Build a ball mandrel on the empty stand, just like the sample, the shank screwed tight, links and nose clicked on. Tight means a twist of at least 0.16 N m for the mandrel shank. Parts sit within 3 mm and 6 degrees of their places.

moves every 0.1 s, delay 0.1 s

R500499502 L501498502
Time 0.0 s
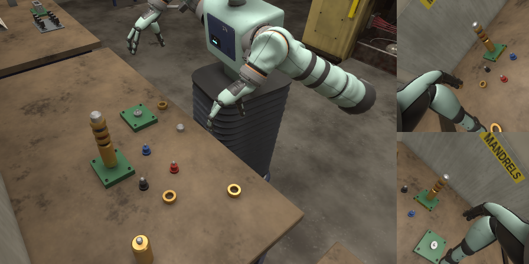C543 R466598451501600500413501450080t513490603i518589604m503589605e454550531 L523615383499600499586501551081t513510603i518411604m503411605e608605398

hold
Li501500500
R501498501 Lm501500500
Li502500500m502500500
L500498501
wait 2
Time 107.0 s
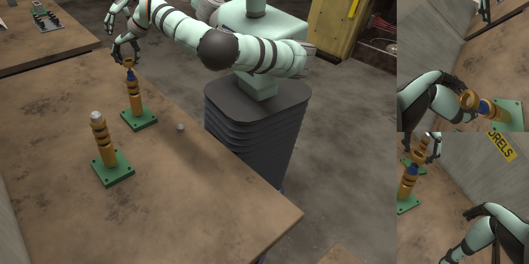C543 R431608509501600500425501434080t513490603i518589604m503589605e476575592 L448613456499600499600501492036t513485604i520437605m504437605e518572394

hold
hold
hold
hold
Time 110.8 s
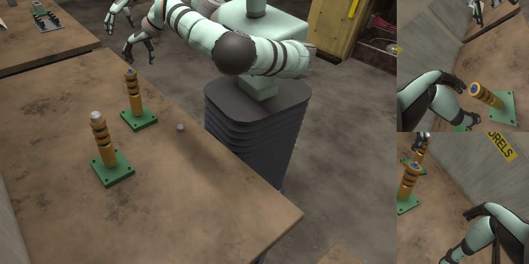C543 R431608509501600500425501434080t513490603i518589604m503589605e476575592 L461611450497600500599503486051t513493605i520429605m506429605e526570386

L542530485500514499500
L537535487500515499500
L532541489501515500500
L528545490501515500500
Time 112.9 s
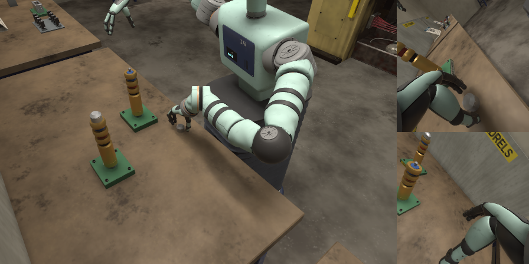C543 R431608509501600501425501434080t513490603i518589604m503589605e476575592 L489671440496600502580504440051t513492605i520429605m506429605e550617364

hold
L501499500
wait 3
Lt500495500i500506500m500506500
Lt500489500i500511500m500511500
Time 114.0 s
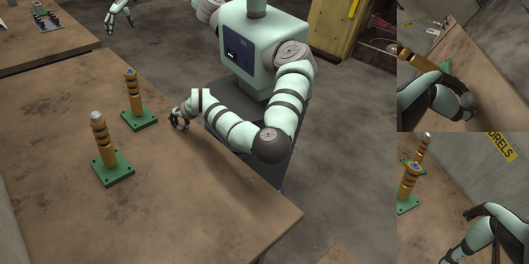C543 R431608509501600500425501434080t513490603i518589604m503589605e476575592 L489672440496600502579504439026t513481605i520442606m506442606e550618364

L502499500500499500500t500495499i500503499m500503499
L501497500t502484494i499509497m499509496
L501489500t503473489i498514495m499513494
L501478500t503471488i498514495m499514494
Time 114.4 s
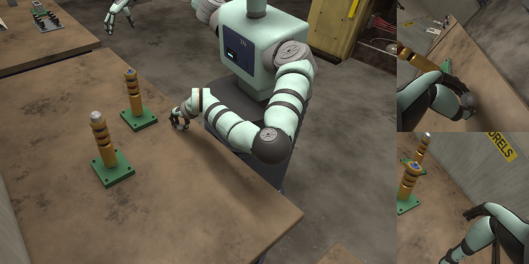C543 R431608509501600501425501434080t513490603i518589604m503589605e476575592 L489671440496600502580504440023t513479604i520444605m505444605e550618364

L499465501t503470488i498516495m499515494
L497455502
L493450503m500515494
L489448504
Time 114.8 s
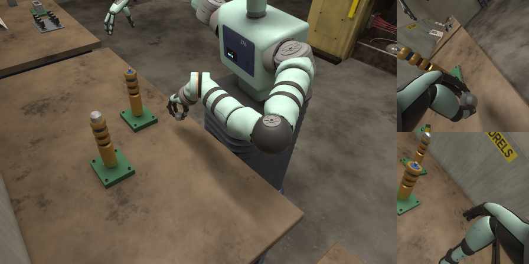C543 R431608509501600501425501434080t513490603i518589604m503589605e476575592 L488656441496600502580504440022t513478604i521444605m504444605e548608364

L485449506
L482450507t503472489i497515495m499514494
L479452508t503473489i497514495
L476455510t503474490m499513495
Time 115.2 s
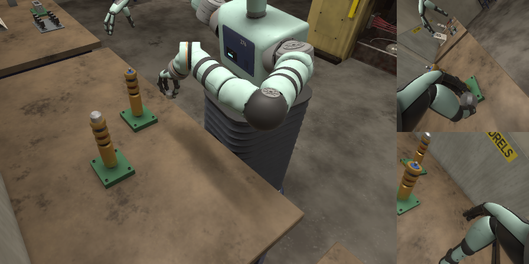C543 R431608509501600501425501434080t513490603i518589604m503589605e476575592 L480634443496600502580504440022t513478604i521444605m505444605e542592366

L473457512
L469460513
L465465513
L463470514
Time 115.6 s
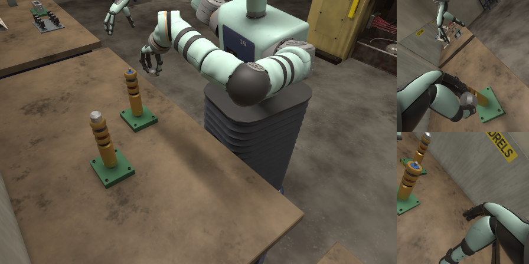C543 R431608509501600501425501434080t513490603i518589604m503589605e476575592 L467616448497600502580504440022t513478604i521444605m504444605e533582375

L462481514
L464494513
L476507508
L489514503
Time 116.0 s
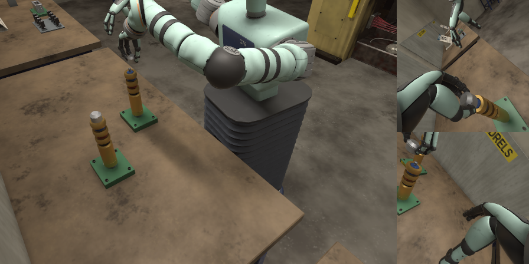C543 R431608509501600501425501434080t513490603i518589604m503589605e476575592 L452610454497600502580503440022t513478604i521444605m504444605e521579387

L498510500
hold
hold
hold
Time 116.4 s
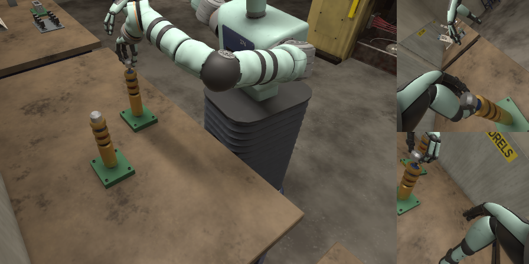C543 R431608509501600501425501434080t513490603i518589604m503589605e476575592 L449614455496600502580504440022t513478604i521444605m504444605e519581388

L501499500
L500500500
L500502499
L501503499
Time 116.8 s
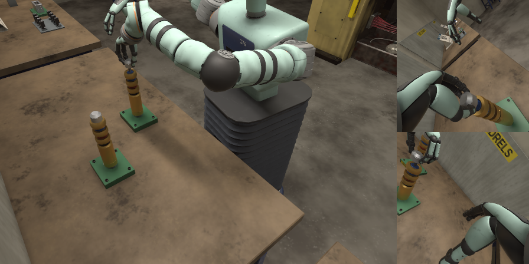C543 R431608509501600500425501434080t513490603i518589604m503589605e476575592 L448615455496600502580504440022t513478604i521444605m504444605e519582388

L502503500
L502503500
L501503500
L501502500
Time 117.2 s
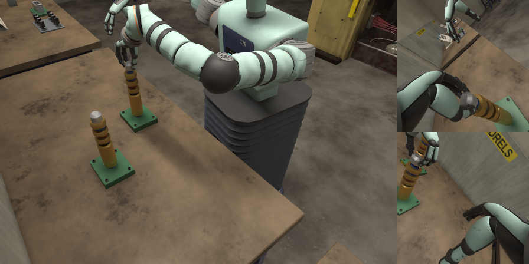C543 R431608509501600500425501434080t513490603i518589604m503589605e476575592 L448617455496600502580504440022t513478604i521444605m504444605e519583388

L502503499
L502503499
L502503500
L502503500
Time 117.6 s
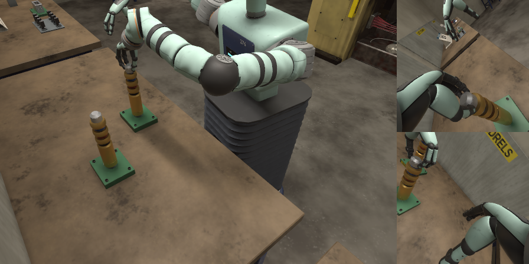C543 R431608509501600500425501434080t513490603i518589604m503589605e476575592 L448619455496600502580504440022t513478604i521444605m504444605e518584388

L502503499
L502505499
L501506500
L501506500
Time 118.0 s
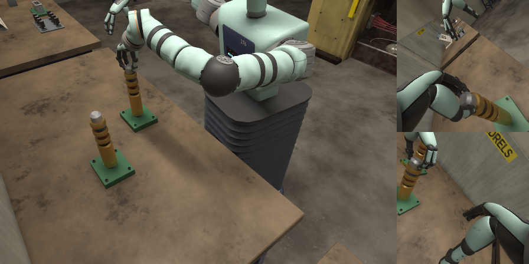C543 R431608509501600500425501434080t513490603i518589604m503589605e476575592 L448620455496600502580505440022t513478604i521444605m504444605e518585387

hold
L501503499t503472489m500514494
L501501499
L502499499
L502497499
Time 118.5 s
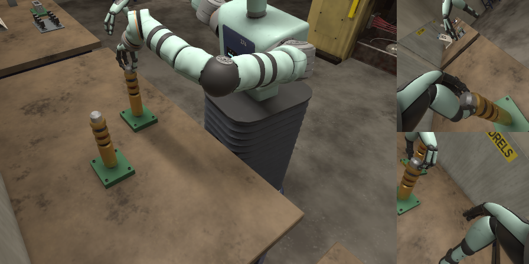C543 R431608509501600500425501434080t513490603i518589604m503589605e476575592 L448620455496600502580505440022t513478604i521444605m504445605e518585388

L501495499
hold
hold
L503497500500499501500t502476491i498512496m500512495
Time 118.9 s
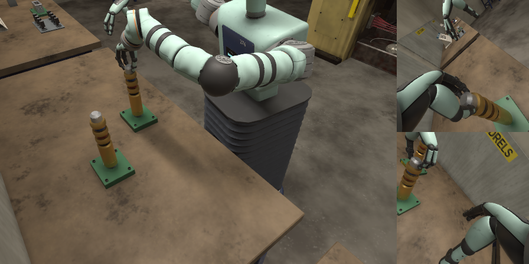C543 R431608509501600500425501434080t513490603i518589604m503589605e476575592 L447619455496600502580504440022t513478604i521444605m504445605e518585388

L503498500t501490498i499505499m500505499
L502498500500499500500t500501500i500499500m500499500
L502499500i500499500
Lt500501500i500498500m500498500
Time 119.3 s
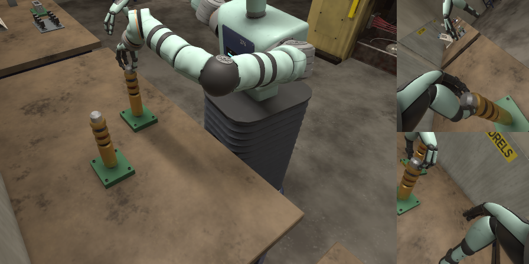C543 R431608509501600500425501434080t513490603i518589604m503589605e476575593 L448619455496600502580505441024t513480604i521443605m504444606e518584388

L502499499500499500500t500502500i500498500m500498500
Lt500504500i500496500m500496500
L501498499500499500500t500509500i500490500m500489500
L501498499501498499500t500513500i499486500m501486500
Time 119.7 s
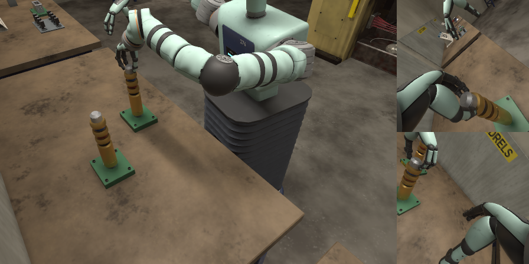C543 R431608509501600500425501434080t513490603i518589604m503589605e476575592 L448619455496600502581505442029t513482604i521440605m504441606e518584388

L501498498503498498500t500514500i499485500m501485500
L499499497506496496500
L498500495508493495500i500495500
L499502493510492494500
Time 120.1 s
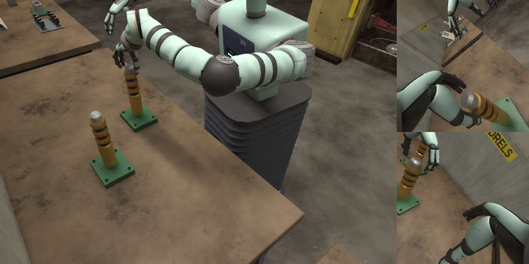C543 R431608509501600500425501434080t513490603i518589604m503589605e476575592 L447619455499600507584504445059t513496605i520425606m505425606e519585387

L499504493511491493500
L500507493512491493500
L500509493513491494500
L501512494513490494500
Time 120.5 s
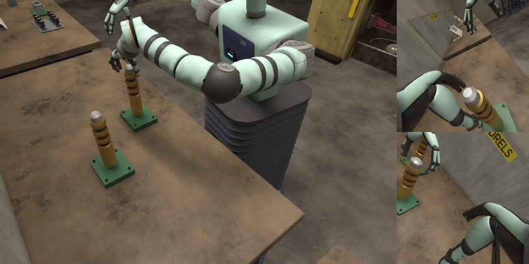C543 R431608509501600500425501434080t513490603i518589604m503589605e476575592 L447622452507597523590503457062t513498604i520423606m505423606e520589385

L502513495513490494500
L503514497513491495500
L504515498513491496500
L504516499513490496500
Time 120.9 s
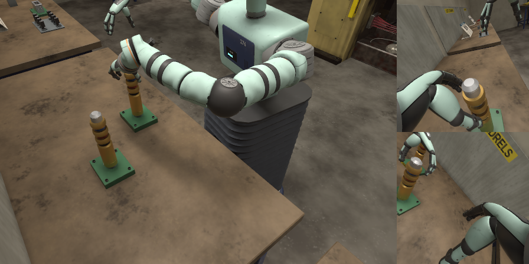C543 R431608509501600500425501434080t513490603i518589604m503589605e476575593 L447627451511589544596502472063t513498604i520423606m505423606e523596380

L504515501514490496500
L504514503514491497500
L504513503514491498500
L504511503513492499500
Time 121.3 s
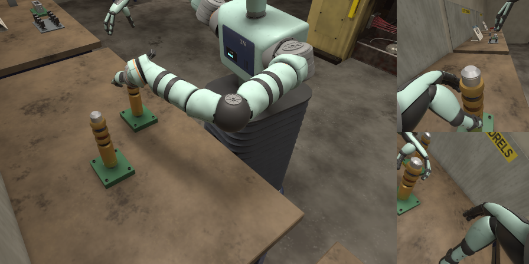C543 R431608509501600500425501434080t513490603i518589604m503589605e476575593 L448634453507578563599501487063t513498604i520423606m505423606e526604377

L504509503511493499500
L502506502507495499500
L502503502504497500500
L502501501502498500500
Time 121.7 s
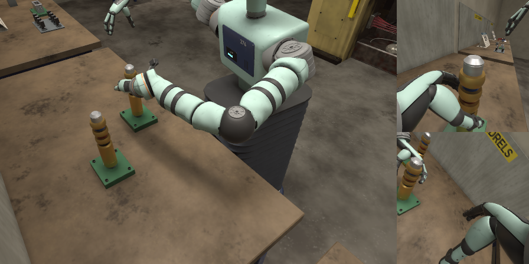C543 R431608509501600500425501434080t513490603i518589604m503589605e476575593 L448638454501567575600501497063t513498604i520423606m505423606e529611375

hold
hold
hold
Lt500494500i500505500m500505500
L501499500500501500500t500489500i500510500m500511500
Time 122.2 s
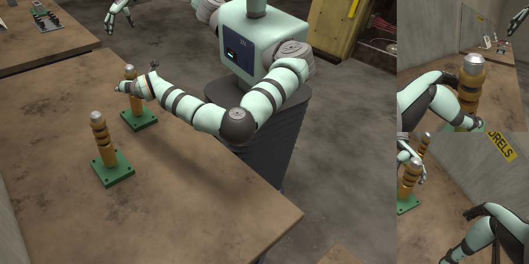C543 R431608509501600500425501434080t513490603i518589604m503589605e476575593 L448639455500565576600501499062t513498604i520423606m505423606e530611375

Lt500488500i500511500m500512500
L501498500t500489500i500511500m500512500
Lt500490500i500511500m500506500
Lt500496500i500502500m500500499
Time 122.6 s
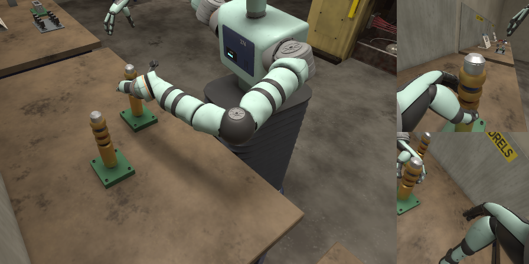C543 R431608509501600500425501434080t513490603i518589604m503589605e476575593 L448639455501565576600500498039t513487605i520435606m505435606e530612375

Lt501491499i499505499m500506498
L502498500t502479495i498510497m500511496
L502497500500499500500t503470491i498516496m500516495
L502496500
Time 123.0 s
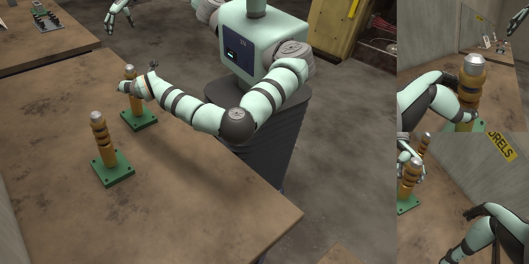C543 R431608509501600500425501434080t513490603i518589604m503589605e476575593 L448639455501565576600500499036t513485605i520436605m505436605e530612375

L502495500t502470490i499517496m500517495
L502494500
Lt503470490
hold
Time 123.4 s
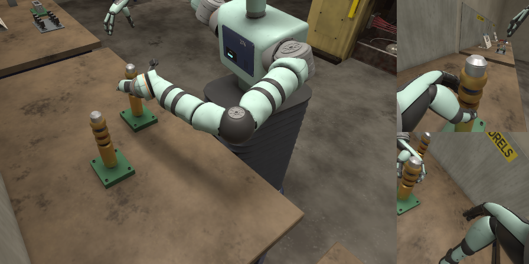C543 R431608509501600500425501434080t513490603i518589604m503589605e476575593 L448638455501565576600500499035t511485605i521437605m505437605e530611375

hold
Lt506472491i498514497m499516495
Lt506473492m499515495
Lt506475493i498513498m500514496
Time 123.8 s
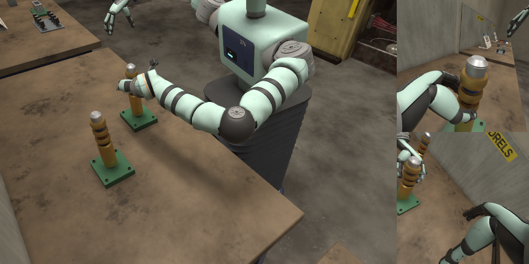C543 R431608509501600500425501434080t513490603i518589604m503589605e476575593 L448638455500565576600500499035t511485605i521438605m505437605e530611375

L502495499i498512497
L502493499
L502494500t505476493i498512497m500513496
L502497500t505476494
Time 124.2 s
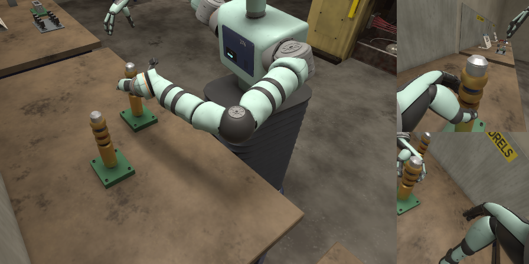C543 R431608509501600500425501434080t513490603i518589604m503589605e476575593 L448637455500565576600500499036t512485605i521437605m505437605e530610375

L502501499
L502502499t505475493
L502502499
L502503500
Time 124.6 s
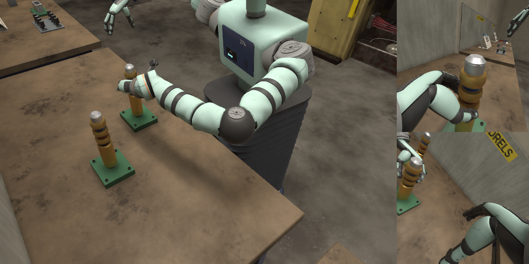C543 R431608509501600500425501434080t513490603i518589604m503589605e476575593 L448638455500565576600500499036t514485605i520437605m505437605e530611375

L502503500t503473492i498514497m500514496
L502502500t502472492i498515497
L502500501t501472491m500514495
L502499501
hold
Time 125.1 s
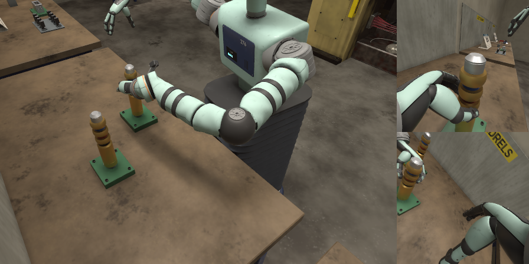C543 R431608509501600500425501434080t513490603i518589604m503589605e476575593 L448639454500565576600501499035t515485605i520437605m505438605e530612375

hold
L502499501500500500500t501479495i498511498m500511497
Lt500493499i499504499m500504499
L503499500500499500500t500501500i500499500m500499500
Lt500501500i500499500m500499500
Lt500502500i500498500m500499500
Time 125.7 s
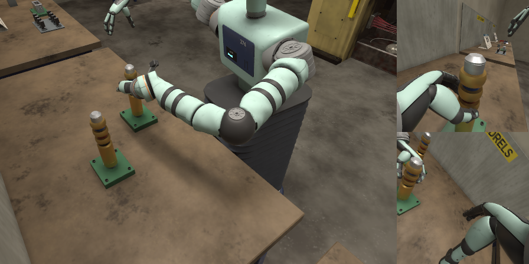C543 R431608509501600501425501434080t513490603i518589604m503589605e476575593 L448639454500565576600501500038t514486605i520436605m505436605e530611375

L502498501500499500500t500502500i500498500m500498500
Lt500506500i500495500m500495500
L502498498t500510500i500490500m500488500
L502498491t499510500i500490500m501488500
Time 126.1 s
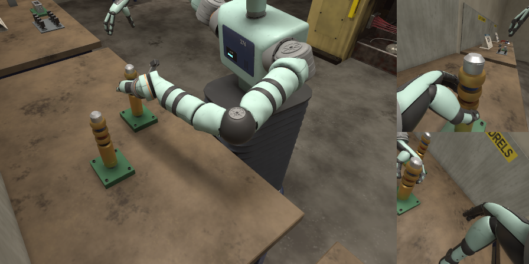C543 R431608509501600500425501434080t513490603i518589604m503589605e476575593 L448639455499565576600501501043t514489605i520433605m505434606e530611375

L502497481m501493500
L504493468t499503500
L506487459
L511479458
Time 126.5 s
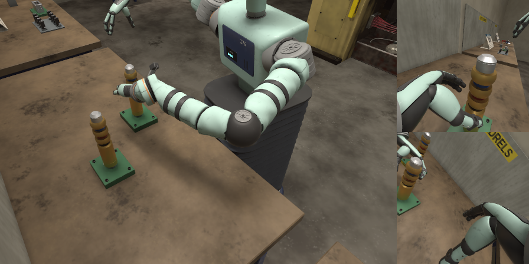C543 R431608509501600500425501434080t513490603i518589604m503589605e476575592 L448638447499565576600501501063t513498605i521423605m506423606e534611372

L517473462
L522468467500500500500
L525466471e528481486
L527465475
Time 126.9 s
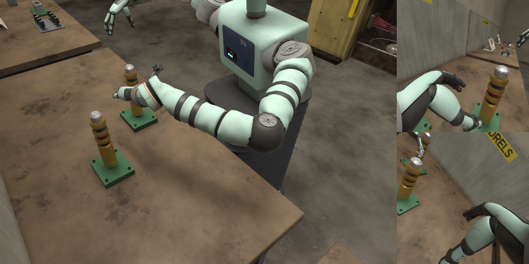C543 R431608509501600500425501434080t513490603i518589604m503589605e476575593 L454629431498565576600501502063t513498605i520423605m506423606e546607365

L527466480
L522473487
L515481492
L508490496
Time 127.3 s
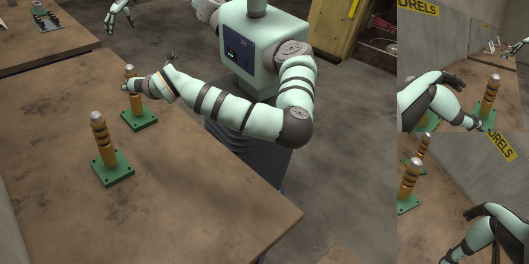C543 R431608509501600500425501434080t513490603i518589604m503589605e476575593 L466614421498565576600501502063t513498605i520423605m506423606e557599360

hold
hold
L501498501
hold
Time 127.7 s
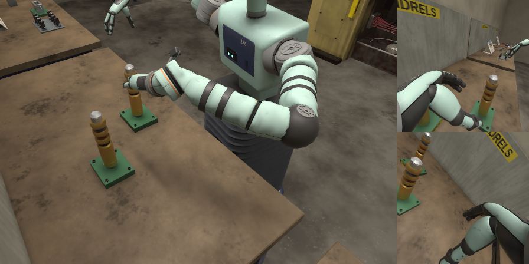C543 R431608509501600501425501434080t513490603i518589604m503589605e476575592 L467611420498565576600501501063t513498605i520423605m506423606e559598360

L502498501
hold
L501498501
hold
hold
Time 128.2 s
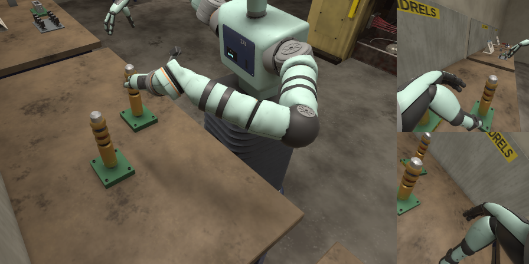C543 R431608509501600501425501434080t513490603i518589604m503589605e476575593 L468611420499565576600501501063t513498605i520423605m506423606e559598360

hold
hold
hold
hold
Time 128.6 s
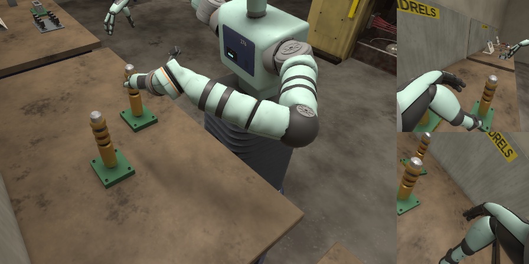C543 R431608509501600501425501434080t513490603i518589604m503589605e476575593 L467611420499565576600501501063t513498605i520423605m506423606e559598360

hold
hold
hold
hold
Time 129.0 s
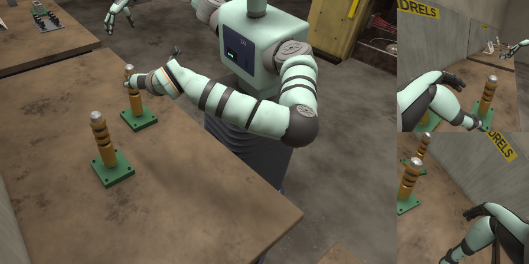C543 R431608509501600501425501434080t513490603i518589604m503589605e476575593 L467611420499565576600501501063t513498605i520423605m506423606e559598360

done
